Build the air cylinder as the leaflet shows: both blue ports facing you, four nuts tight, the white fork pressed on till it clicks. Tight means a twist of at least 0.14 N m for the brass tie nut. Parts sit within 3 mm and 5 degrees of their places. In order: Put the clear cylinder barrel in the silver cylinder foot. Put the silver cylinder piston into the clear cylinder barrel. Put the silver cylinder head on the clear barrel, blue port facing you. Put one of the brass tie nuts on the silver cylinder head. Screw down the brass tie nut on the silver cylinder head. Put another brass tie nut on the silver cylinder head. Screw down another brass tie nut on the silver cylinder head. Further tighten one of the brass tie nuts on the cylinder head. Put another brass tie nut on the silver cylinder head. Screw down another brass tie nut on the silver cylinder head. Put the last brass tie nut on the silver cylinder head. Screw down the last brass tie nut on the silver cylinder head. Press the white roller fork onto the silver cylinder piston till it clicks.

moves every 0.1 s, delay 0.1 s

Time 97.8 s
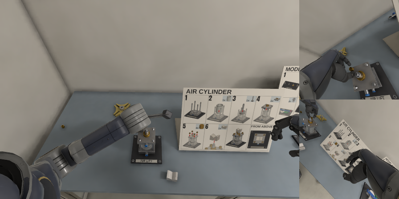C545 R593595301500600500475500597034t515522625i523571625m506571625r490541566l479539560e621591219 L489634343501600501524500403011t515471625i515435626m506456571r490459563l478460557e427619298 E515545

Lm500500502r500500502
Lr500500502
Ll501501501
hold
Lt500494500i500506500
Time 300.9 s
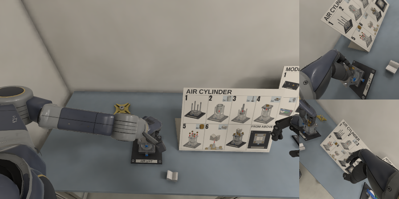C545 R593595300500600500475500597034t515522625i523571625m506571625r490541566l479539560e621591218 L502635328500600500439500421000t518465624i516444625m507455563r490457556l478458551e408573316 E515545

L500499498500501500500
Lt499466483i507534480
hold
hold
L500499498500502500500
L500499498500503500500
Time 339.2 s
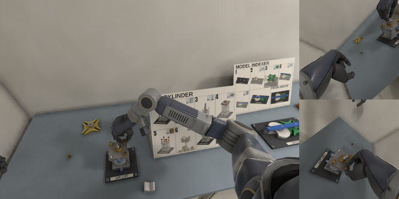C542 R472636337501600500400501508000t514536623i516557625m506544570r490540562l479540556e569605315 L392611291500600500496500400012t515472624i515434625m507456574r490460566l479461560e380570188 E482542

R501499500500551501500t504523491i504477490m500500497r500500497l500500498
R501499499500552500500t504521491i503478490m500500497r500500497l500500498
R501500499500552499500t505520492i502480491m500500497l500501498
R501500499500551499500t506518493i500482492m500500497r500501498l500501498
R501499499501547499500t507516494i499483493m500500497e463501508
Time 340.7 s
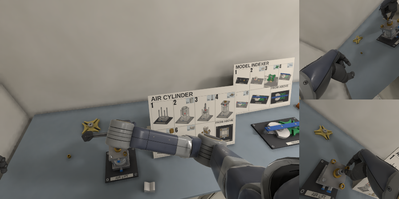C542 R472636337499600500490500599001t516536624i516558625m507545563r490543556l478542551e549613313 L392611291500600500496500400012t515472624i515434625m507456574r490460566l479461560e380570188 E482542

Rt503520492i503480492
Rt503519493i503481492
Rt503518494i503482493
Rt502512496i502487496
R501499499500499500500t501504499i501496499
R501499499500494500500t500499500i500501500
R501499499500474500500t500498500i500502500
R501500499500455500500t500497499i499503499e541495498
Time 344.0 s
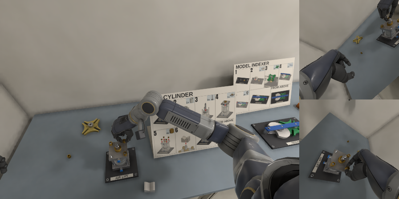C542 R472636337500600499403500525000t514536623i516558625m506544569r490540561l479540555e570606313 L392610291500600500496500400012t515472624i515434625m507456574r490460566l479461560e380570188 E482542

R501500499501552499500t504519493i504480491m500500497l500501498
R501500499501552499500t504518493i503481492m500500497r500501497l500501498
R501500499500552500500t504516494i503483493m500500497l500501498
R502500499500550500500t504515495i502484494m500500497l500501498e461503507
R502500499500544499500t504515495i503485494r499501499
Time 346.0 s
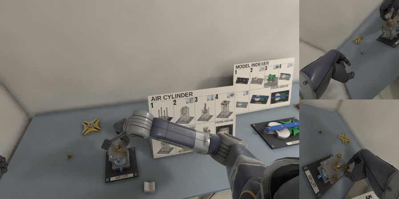C542 R472636337501600500424500565009t514530624i516563625m506545563r490543556l478542551e566609312 L392611291500600501496501400012t515472624i515434625m507456574r490460566l479461560e380570188 E482542

R501500500500453501500t500499500i499501500m500498503r500499502l500498503
R501499500499453501500i499502500m500498505r500498506l501497505
R501499500499454500500m500498506r500499505l501497505
R501499500500453501500m500500503r500499503l501499505
R501499499500453501500m500501506r500499505
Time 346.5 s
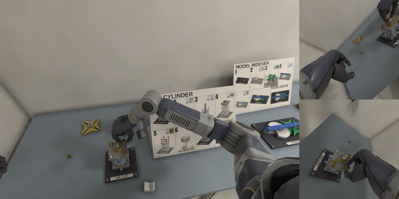C542 R472636337501600500400501492009t514529624i516565626m506543568r490541561l479539556e570602317 L392610291500600500496501400012t515472624i515434625m507456574r490460566l479461560e380570188 E482542

R500499499500458501500r500499505l500500503
R500499499500474501500
R501499499500491500500m500500502
hold
hold
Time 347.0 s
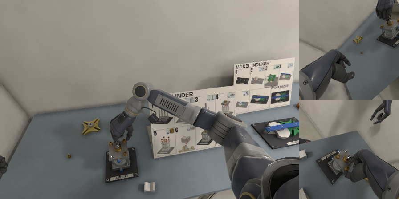C542 R472636337500600500416500445010t514529624i515565625m507543573r490540566l478539559e561597322 L392611291500600500496500400012t515472624i515434625m507456574r490460566l479461560e381570188 E482542

hold
Ri500499500
Rt500504500i500495500
R501500499500501500500
R501500499500502500500i500495500
R501499500500504500500t500503500i500497500
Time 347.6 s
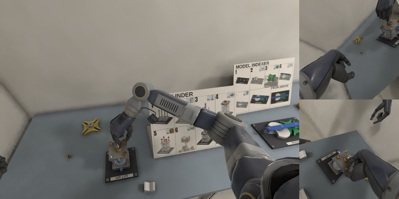C542 R472636337500600500416500446005t514532624i515561626m507543574r490540566l478539559e561597322 L392611291500600500496500400012t515472624i515434625m507456574r490460566l479461560e380570188 E482542

R501499500500515500500t501500500e511502496
R501500499500528500500t501508498i501491497m500500499r500500499
R502500499500539500500t502518493i503482492m500500497r500500497l501500498
R502500499500547500500t503523491i504478490e516523479
R502499499500551500500t503520492m500500497r500500497l501501497
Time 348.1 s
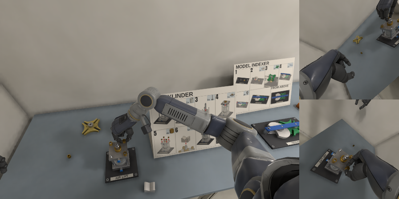C542 R472636337501600500400501491001t514535623i516558625m507543572r490540564l479539558e568600318 L392611291500600500496500400012t515472624i515434625m507456574r490460566l479461560e380570188 E482542

R501499499501551501500t504524490i504474488m500500497r500500497
R500499499501551500500t506523491m500500497l501500498
R501499499500553500500t508522491i500476488m500500497r500500497l500500498
R501499500500553500500t509521492i501478490m500500497l500500498
R502499500500552499500t509519493i501481491m500500497r500501497l500500498e460505507
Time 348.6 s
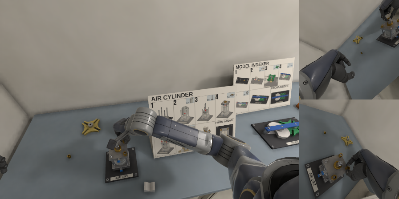C542 R472636337499600499444500583000t512535623i517557625m507543567r490540560l479540554e561613311 L392611291500600500496500400012t515472624i515434625m507456574r490460566l479461560e381570188 E482542

R502499499501547499500t508517494i502483493m500500497l500501498
R502499499501540499500t506515495i503485494m500500497r500501498l500501498e462498507
R502499498500526499500t503514495i503486495m500501498r500501498
R501499498500511499500t502514495l500501499
Rm500501499r499501499l500501499
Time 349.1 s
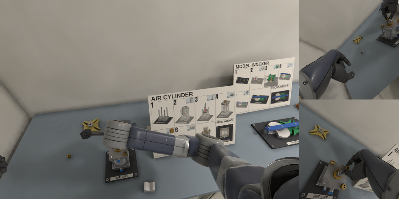C542 R472636337499600500501500600001t516535623i518558625m507544563r490541557l478541552e546613313 L392610291500600500496500400012t515472624i515434625m507456574r490460566l479461560e380570188 E482542

Ri501484494m500501499r499501499
Rt502512496i501486494
Rt501505499i500493498
R501499499500498500500t500499500i501500500m500499501r501499500
R501499499500485500500t500498500i501502500
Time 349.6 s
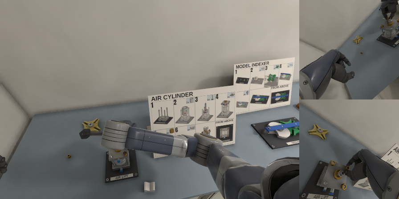C542 R472636337500600500500500600002t516535624i517558626m507545562r490542556l478542551e546613313 L392610291500600500496500400012t515472624i515434625m507456574r490460566l479461560e380570188 E482542

R501500499500467500500t500497500i501503500
R502500499500456500500t500496500i500504500e542496498
R502500499500453500500t500497500i500503500
R502499500500452500500t500499500
R501499500499452501500t500499500i499502500m500499505r500499504l500500503e531485501
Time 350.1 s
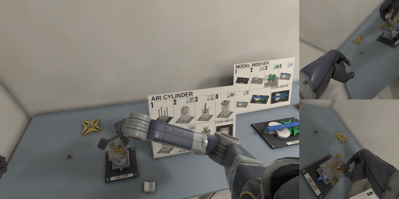C542 R472636337501600500437500578009t516530624i517563626m507544563r491541556l478542551e561611312 L392610291500600501496501400012t515472624i515434625m507456574r490460566l479461560e380570188 E482542

R501499500499452501500i498501500m500499507l500498505
R501500500500452501500t499499501m500499507r499499507l500499503
R502499500500452501500m500500503l501498505
R502499500500453501500m500500502
R501499500499452501500m500500502r500500502
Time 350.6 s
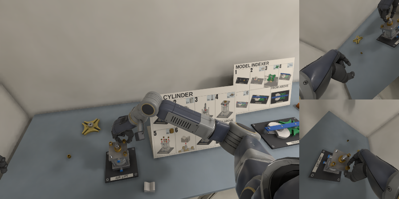C542 R472636337501600501400501499010t515529625i516565626m507543571r490540563l478540557e570602316 L392611291500600500496501400012t515472624i515434625m507456574r490460566l479461560e380570188 E482542

R500499499499453500500r500500502l500500502
R500498499500467501500m499500502
R500499499500485501500r500501501
Rm500501502
R502499499
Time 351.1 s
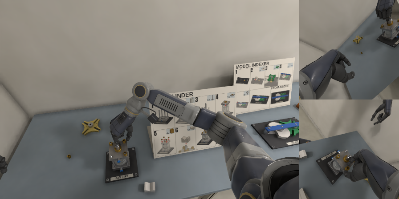C542 R472636337500600500417500444009t515529625i516564626m506543573r490540566l478539559e561597322 L392611291500600500496500400012t515472624i515434625m507456574r490460566l479461560e381570188 E482542

Rt500503500i500498500m500501501
Rt500506500i500494500
R501500499500501500500t500506500
R501500499500502500500t500506498i500494498
R501500499500503500500t501514495i502488495m500500497r500500498l501500498
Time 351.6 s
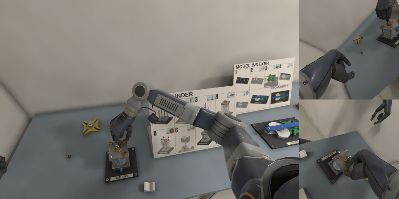C542 R472636337500600500416500445003t515533625i516559626m506544574r490540566l478539559e560597322 L392611291500600500496500400012t515472624i515434625m507456574r490460566l479461560e380570188 E482542

R501500499500511500500t501511496i502491496r500500497e509501497
R501499499501523500500t502513496i502489496m500500497l501500497
R502499499501536500500t503521492i503482493m500500497r500500497
R501499499500545500500t504527488i504475488m500500497r500500497l500500498e518521481
R501499499500549500500m500500497l500500498
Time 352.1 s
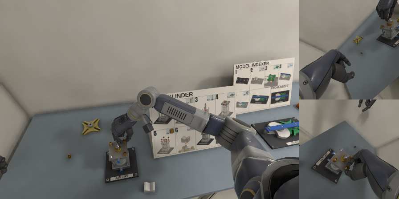C542 R472636337501600500401501484000t515536624i516558625m506544570r490540562l479539556e567600319 L392611291500600500496500400012t515472624i515434625m507456574r490460566l479461560e380570188 E482542

R501499499500550500500t504525490i505476489m500500497r500500497l500500498e503521483
R501499499500550501500t505522491i503478490m500500497l500501498
R501500500500551500500t505521492i502479491m500500497r500501497l500501498
R501500500500552499500t504519493i503482493m500500497l500501498
R501499499500552500500t504517493i500483493m500500497r500501498l500501498e463508505
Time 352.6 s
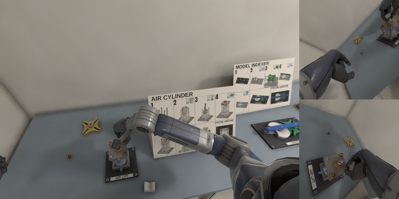C542 R472636337500600499430500571000t513536624i524556625m506544566r490541558l479540553e566611310 L392611291500600500496500400012t515472624i515434625m507456574r490460566l479461560e380570188 E482542

R500499499501549500500t508515495i493487494m500501498r500501498e460499511
R502499501501544499500t510513496i499487495m500501498l500501499
R503499500500534499500i502488495r500501499
R502500499500518500500t504514495r499502499
Rt502514495
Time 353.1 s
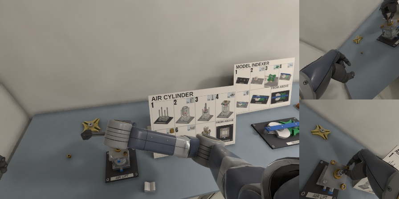C542 R472636337499600500499500600001t517535624i516558625m506545563r490542556l478542551e548613313 L392610291500600500496500400012t515472624i515434625m507456574r490460566l479461560e381570188 E482542

Rt501515495i502486495
R501499499500500499500t501519493i503481493
Rt502522491i504479491
Rt502521492
Rt501514495i502486495
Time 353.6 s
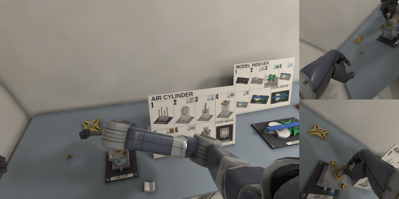C542 R472636337500600500501500600001t517536624i516558625m506545562r490543556l478542551e545613313 L392610291500600500496500400012t515472624i515434625m507456574r490460566l479461560e380570188 E482542

Rt500503499i500497499
R501499499500493500500t500499500i500501500
R502500499500476500500t500498500i500503500e525497501
R502500499499461500500t500497500i499503500
R502499499499455500500t500497500i500503500
R502499499500454501500t500497500e539492497
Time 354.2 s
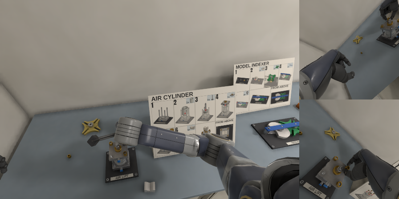C542 R472636337501600500461501592006t517533624i515562625m506545562r490543556l478542551e555612313 L392610291500600501496501400012t515472624i515434625m507456574r490460566l479461560e380570188 E482542

R501499500500453501500i500501500m500500501r500499501l500500501
R501499500500453501500t499498500m500499505r500498504l501498503
R501500500500453501500i499501500m500499504r500499503l501497504
R501499499500453501500t498498500m500499507r500499506l500499504
R501498500499454501500l500500503
